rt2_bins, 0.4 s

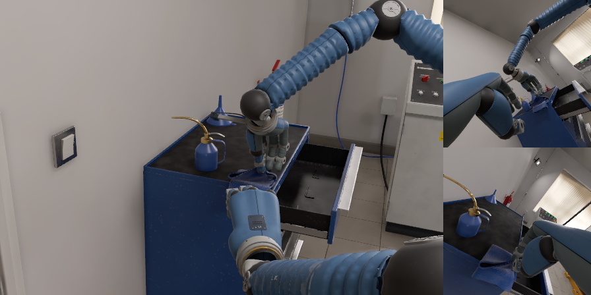R 732 -319 233, -1 -18 -98, -5 -98 18, 0, tips 26 63 199, 36 86 201, 7 81 199, -22 81 194. L 650 75 247, 32 -70 -64, -27 58 -77, 35, tips 26 -45 198, 37 -105 200, 7 -105 199, -22 -106 194. Camera 411 1042 840, 30 -88 -37, -94 -33 4

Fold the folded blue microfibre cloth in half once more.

0 128 128 128 127 128 128 255 128 128 128 128 128 128 128 128 128 128 128 128 128 128 128 128 128 128 198 128 128 128 128 128 128 128 128 128 128 128 128
